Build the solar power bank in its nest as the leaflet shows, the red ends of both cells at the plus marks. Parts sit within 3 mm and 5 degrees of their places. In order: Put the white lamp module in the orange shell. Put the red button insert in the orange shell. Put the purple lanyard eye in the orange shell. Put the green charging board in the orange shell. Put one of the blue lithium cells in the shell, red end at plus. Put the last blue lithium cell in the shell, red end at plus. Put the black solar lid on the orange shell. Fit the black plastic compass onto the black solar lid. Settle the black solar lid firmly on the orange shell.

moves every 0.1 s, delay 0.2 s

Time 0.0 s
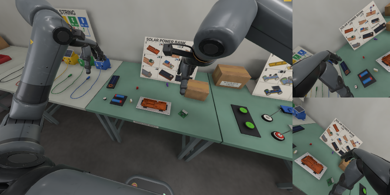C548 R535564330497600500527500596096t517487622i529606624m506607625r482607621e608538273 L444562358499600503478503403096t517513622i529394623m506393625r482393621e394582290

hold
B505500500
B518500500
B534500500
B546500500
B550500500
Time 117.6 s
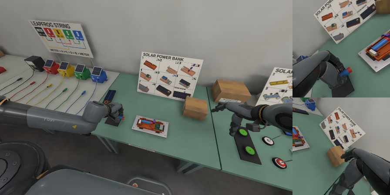C548 R586605311497600499493500600096t517487622i529606623m506607625r482607621e620531206 L460635334499600504474504404013t517469623i525440625m506440624r487458557e382537282

L527498493502500500500
L527498493503501499500
L527498493503501499500
L527499493503500499500e518509523
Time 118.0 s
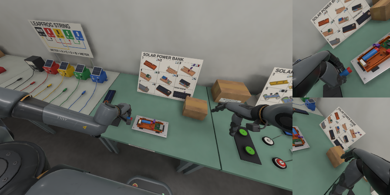C548 R586605311497600499493500600096t517487622i529606623m506607625r482607621e620531206 L474634332500600507474506404012t517469623i525440625m506440624r487458557e387541291

L527500492503500499500
L526500491504500499500
L524500491505500499500
L521501491505500499500
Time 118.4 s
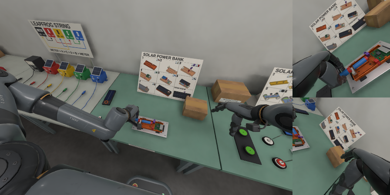C548 R586605311497600499493500600096t517487622i529606623m506607625r482607621e620531206 L486633329501599511473511404012t517469623i525440625m506440624r487458557e395546301

L518501491504500499500
L515502493504500499500e516510512
L513503495503500499500
L510503496502500499500
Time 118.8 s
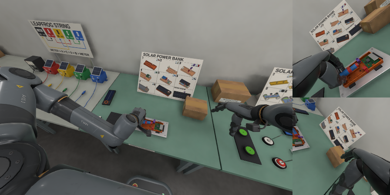C548 R586605311497600499493500600096t517487622i529606623m506607625r482607621e620531206 L495634326503598518474518405012t517469623i525440625m506440624r487458557e403552308

L507503497
L504502498501500500500
L503501499
L502501500
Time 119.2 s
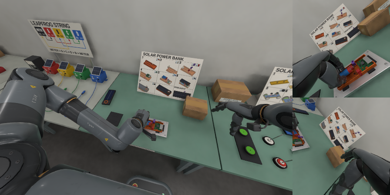C548 R586604311497600499493500600096t517487622i529606623m506607625r482607621e620531206 L500634324504598521474521406012t517469623i525440625m506440624r487458557e407555311

hold
hold
hold
hold
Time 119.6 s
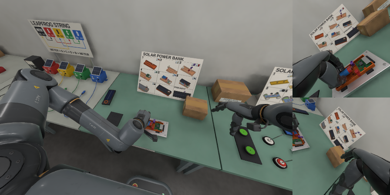C548 R586604311497600499493500600096t517487622i529606623m506607625r482607621e620531206 L501635324504598522474522406012t517469623i525440625m506440624r487458557e409556312

L500501500
L501502500
L501503500
L500503500
L500503499
L500503499
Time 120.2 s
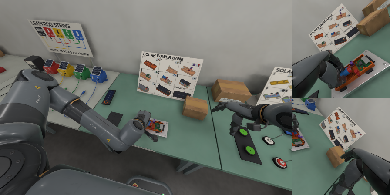C548 R586604311497600499493500600096t517487622i529606623m506607625r482607621e620531206 L501636324504598522474522406012t517469623i525440625m506440624r487458557e409557312

L500502500
L500502500
hold
L499501500
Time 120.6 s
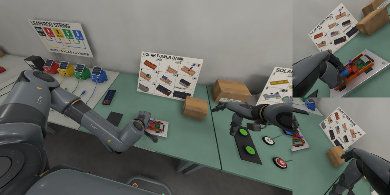C548 R586604311497600499493500600096t517487622i529606623m506607625r482607621e620531206 L501637324504598522474522406012t517469623i525440625m506440624r487458557e409558312

L499502500
hold
L500500500
hold
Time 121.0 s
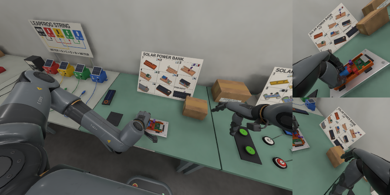C548 R586604311497600499493500600096t517487622i529606623m506607625r482607621e620531206 L501637324504598522474522406012t517468623i525440625m506440624r487458557e409558312

hold
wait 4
L499500501
hold
hold
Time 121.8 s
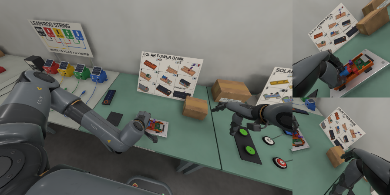C548 R586604311497600499493500600096t517487622i529606623m506607625r482607621e620531206 L501637324504598522474522406012t517468623i525440625m506440624r487458557e409558312

hold
hold
L500501500
hold
L500500500
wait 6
L500500500499500500500
L500500500498500500500
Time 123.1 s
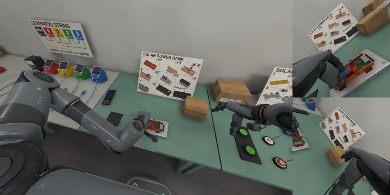C548 R586604311497600499493500600096t517487622i529606623m506607625r482607621e620531206 L501637324504598522474522406012t517468623i525440625m506440624r487458557e409558312

L500500500496500501500
L500499500496500501500
L500500501497500501500
hold
